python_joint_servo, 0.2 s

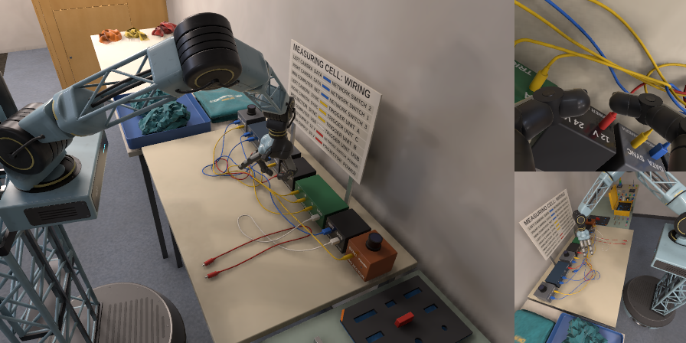R joints 23 60 48 101 -59 49 -81, 718 130 89, -1 0 -100, -72 70 0, 17, tips 0 -22 158, 30 125 157, 0 19 160, -30 123 158. Torso joints 606. Base. Camera 413 -843 909, 19 76 -62, 97 -23 1
arm.servo_j([0.397, 1.041, 0.846, 1.768, -1.028, 0.859, -1.414])
arm.gripper.move(0.017)
arm.move_thumb(0.000, -0.022, 0.158)
arm.move_index(0.030, 0.125, 0.157)
arm.move_middle(0.000, 0.019, 0.160)
arm.move_ring(-0.030, 0.123, 0.158)
torso.move(0.606)
base.move(0.000, 0.000, 0.000)

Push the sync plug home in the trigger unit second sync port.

arm.servo_j([0.430, 1.037, 0.802, 1.720, -0.978, 0.854, -1.226])
arm.gripper.move(0.015)
arm.move_thumb(0.000, -0.020, 0.157)
arm.move_index(0.030, 0.124, 0.158)
arm.move_middle(0.000, 0.017, 0.159)
arm.move_ring(-0.030, 0.124, 0.158)
